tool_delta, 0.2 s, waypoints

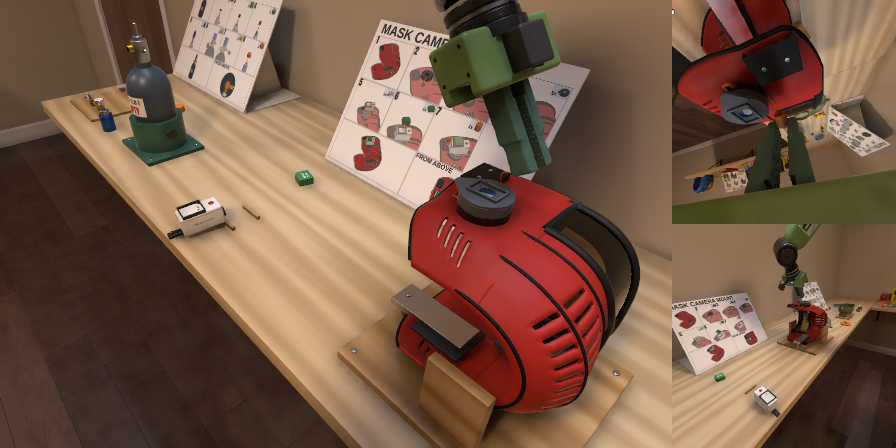R 189 211 370, 37 81 -45, 81 -5 58, 10. Camera 462, 0 59 81, 100 -1 0

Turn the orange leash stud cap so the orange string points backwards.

R499496497498484498490
